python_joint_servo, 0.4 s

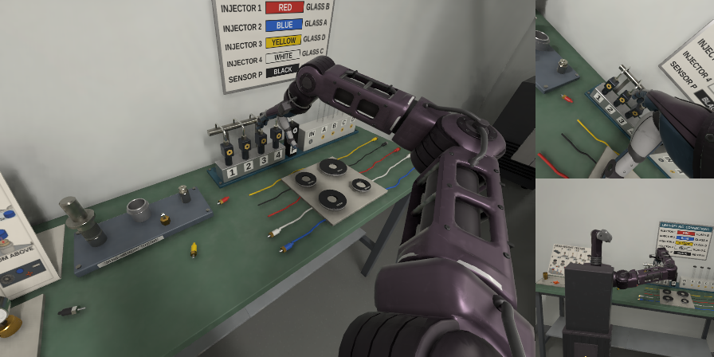R joints 120 75 -106 89 90 -66 13, 520 -405 212, 1 1 -100, 100 3 1, 81, tips 13 -31 89, 18 110 90, 3 111 91, -11 111 87, -26 104 71. Torso joints 654. Base. Head -39 39. Camera 118 -56 507, 61 -49 -63, -62 -78 0
arm.servo_j([2.086, 1.303, -1.857, 1.548, 1.565, -1.144, 0.222])
arm.gripper.move(0.081)
arm.move_thumb(0.013, -0.031, 0.089)
arm.move_index(0.018, 0.110, 0.090)
arm.move_middle(0.003, 0.111, 0.091)
arm.move_ring(-0.011, 0.111, 0.087)
arm.move_little(-0.026, 0.104, 0.071)
torso.move(0.654)
base.move(0.000, 0.000, 0.000)
head.move(-0.675, 0.676)

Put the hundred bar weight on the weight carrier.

arm.servo_j([1.995, 1.378, -1.877, 1.432, 1.462, -1.080, 0.296])
arm.move_ring(-0.010, 0.111, 0.087)
arm.move_little(-0.026, 0.105, 0.069)
